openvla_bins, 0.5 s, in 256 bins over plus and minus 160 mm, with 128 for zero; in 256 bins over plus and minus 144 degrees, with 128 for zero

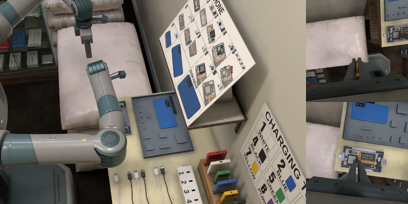R -174 34 1459, 13 58 80, 20 78 -60, 7. L -293 -220 1524, -5 62 79, 22 77 -59, 10. Base. Camera 1219, 5 -62 -79

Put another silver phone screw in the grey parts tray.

127 132 134 128 128 128 17 128 128 128 128 128 128 0 128 128 128
